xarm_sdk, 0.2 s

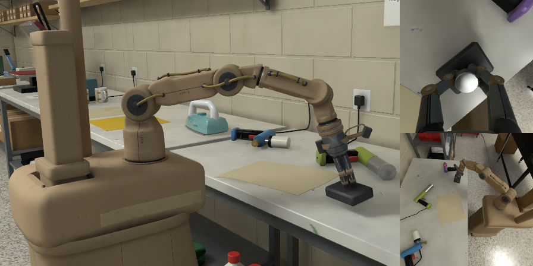R 442 -340 76, 24 -22 -94, -67 -75 0, 12, tips 0 -17 120, 10 9 122, -10 9 123. Camera -465 -1129 445, 51 83 -20, 85 -53 -4
arm.set_servo_cartesian([442.0, -340.4, 76.4, -179.9, -19.1, -41.9])
arm.set_gripper_position(96)
arm.move_thumb(0.0, -17.1, 120.0)
arm.move_index(9.7, 9.1, 122.3)
arm.move_middle(-9.7, 9.3, 122.7)

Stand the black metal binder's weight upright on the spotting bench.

arm.set_servo_cartesian([445.6, -344.4, 62.6, -179.9, -19.6, -41.9])
arm.set_gripper_position(2)
arm.move_thumb(0.0, 6.6, 108.1)
arm.move_index(9.7, -12.4, 110.6)
arm.move_middle(-9.7, -13.8, 110.4)
